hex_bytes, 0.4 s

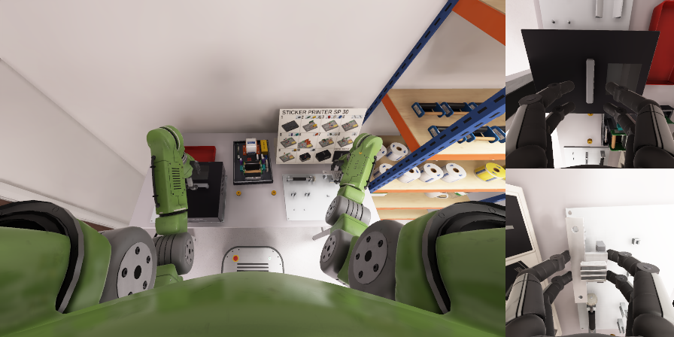R 434 762 396, 0 100 0, 0 0 -100, 47, tips 19 -33 146, 18 31 146, -18 31 146, -18 -33 146. L -253 636 313, 0 100 0, 0 0 100, 46, tips 18 31 147, 18 -31 146, -18 -31 147, -18 31 146. Base. Head 0 60. Camera 824, 0 87 50, 100 0 0

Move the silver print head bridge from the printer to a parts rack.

7F07F7807800800800BD88017F88148007F27FE800800800800800800800800800800800800A17800800800800800800800800800800800800800800800800800
